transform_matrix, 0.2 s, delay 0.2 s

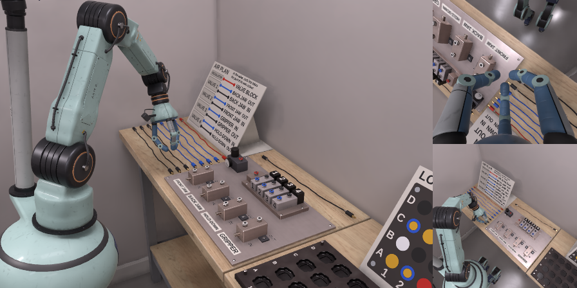R 359 137 110, -6 -42 -91, 11 90 -42, 18, tips 0 -18 146, 15 9 146, -14 8 146. Camera -279 -1015 755, 53 73 -44, 81 -59 -2
matrix: -0.993 0.107 -0.056 0.359 0.121 0.901 -0.417 0.137 0.005 -0.421 -0.907 0.110; gripper: 0.018; thumb: 0.000 -0.018 0.146; index: 0.015 0.009 0.146; middle: -0.014 0.008 0.146

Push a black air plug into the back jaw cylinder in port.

matrix: -0.993 0.112 -0.046 0.362 0.121 0.932 -0.343 0.167 0.004 -0.346 -0.938 0.069; gripper: 0.019; index: 0.015 0.008 0.146; middle: -0.015 0.008 0.146
